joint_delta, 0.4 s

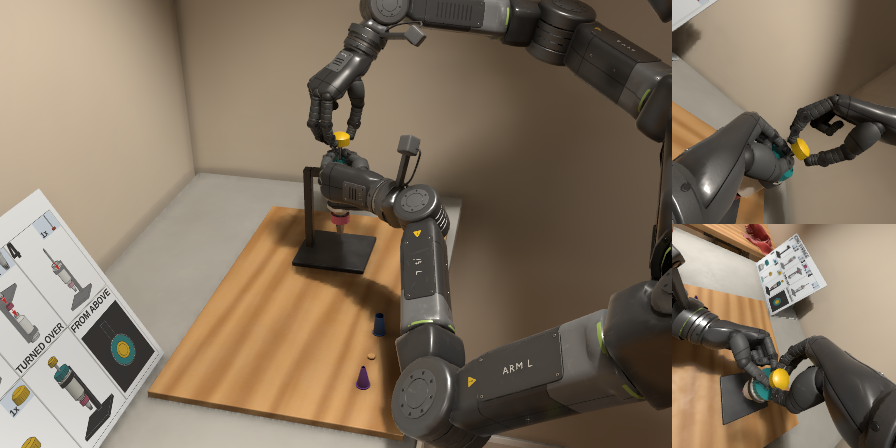R joints 113 43 -95 75 117 -67 -29, 588 -197 243, -1 -1 -100, 52 86 -1, 24, tips 15 26 124, 24 65 126, 7 64 125, -11 43 56, -22 42 51. L joints 53 -1 -61 90 -27 -48 151, 585 -190 212, 46 -89 0, -89 -46 0, 0, tips 16 -37 124, 17 -53 126, 6 -45 63, -10 -43 56, -22 -41 51. Torso joints 224. Base. Camera 153 815 700, 35 -80 -49, -92 -40 -1

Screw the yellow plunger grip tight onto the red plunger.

R544524450591390567753485t501509498i499494498m500497499r500500500l500500500 L501500500501501498499501t503475489i505527486m500500500r500500500l501501500 B500500500
